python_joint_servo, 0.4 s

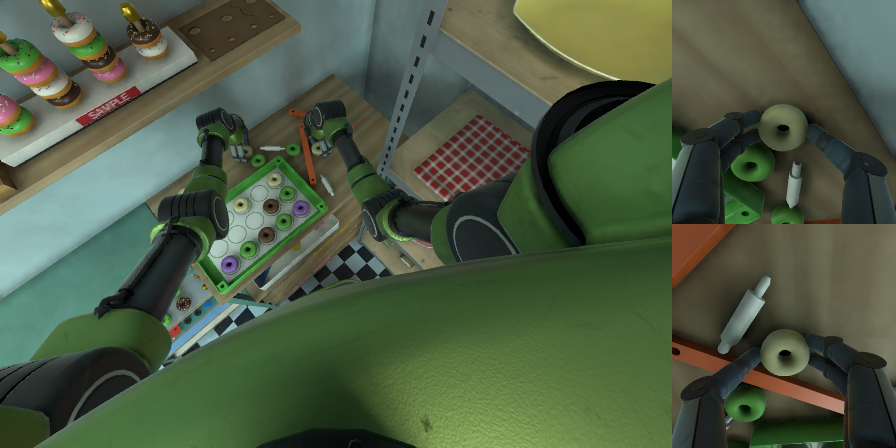R joints -2 20 72 14 -54 158, 654 -181 18, 0 0 -100, -94 -34 1, 46, tips 0 -32 145, 12 31 146, -12 32 146. L joints -11 42 35 14 -39 158, 737 73 18, -1 0 -100, 91 -42 -1, 47, tips 0 32 145, 12 -32 147, -12 -32 147. Torso joints 690. Base. Camera 85 -20 848, 30 -12 -94, -37 -93 0
right.servo_j([-0.034, 0.344, 1.254, 0.240, -0.940, 2.755])
right.gripper.move(0.046)
right.move_thumb(0.000, -0.032, 0.145)
right.move_index(0.012, 0.031, 0.146)
right.move_middle(-0.012, 0.032, 0.146)
left.servo_j([-0.198, 0.731, 0.611, 0.243, -0.676, 2.763])
left.gripper.move(0.047)
left.move_thumb(0.000, 0.032, 0.145)
left.move_index(0.012, -0.032, 0.147)
left.move_middle(-0.012, -0.032, 0.147)
torso.move(0.690)
base.move(0.000, 0.000, 0.000)

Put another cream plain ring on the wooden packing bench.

right.servo_j([-0.040, 0.330, 1.355, 0.226, -1.024, 2.781])
right.gripper.move(0.057)
right.move_thumb(0.000, -0.039, 0.145)
right.move_index(0.012, 0.038, 0.146)
right.move_middle(-0.012, 0.039, 0.146)
left.servo_j([-0.199, 0.677, 0.780, 0.213, -0.788, 2.802])
left.gripper.move(0.058)
left.move_thumb(0.000, 0.039, 0.145)
left.move_index(0.012, -0.039, 0.147)
left.move_middle(-0.012, -0.039, 0.147)
